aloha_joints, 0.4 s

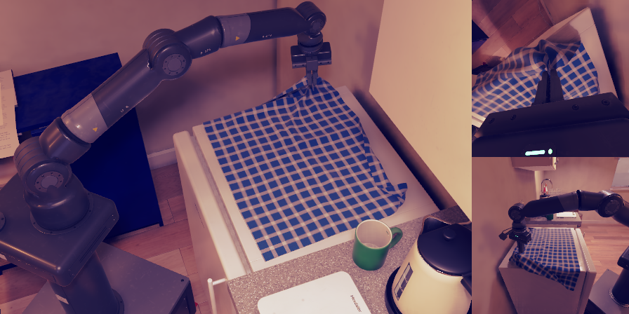R joints 36 56 -5 43 5 74 -66, 680 -486 950, 8 -6 -99, 44 -89 9, 4. Camera -564 -896 2038, 59 33 -74, 44 -90 -5
[0.624, 0.983, -0.091, 0.756, 0.084, 1.299, -1.145, 0.03]

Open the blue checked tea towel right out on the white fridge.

[0.557, 1.030, -0.126, 0.682, 0.123, 1.137, -0.853, 0.05]
